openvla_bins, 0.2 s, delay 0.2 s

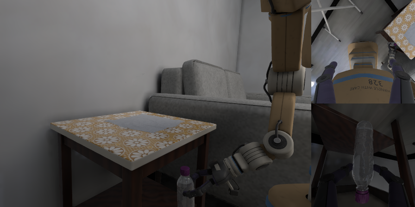R 107 282 561, -82 52 25, -23 10 -97, 45, tips 0 -31 146, 0 30 146. L 101 -276 85, -3 99 11, -9 -12 99, 126, tips 0 75 146, 0 -74 147. Camera 650, 3 -99 -11

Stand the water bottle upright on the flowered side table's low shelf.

111 131 140 128 132 129 61 128 128 128 128 128 128 128 128 128 128 128 128 255 128 128 128 128 128 128
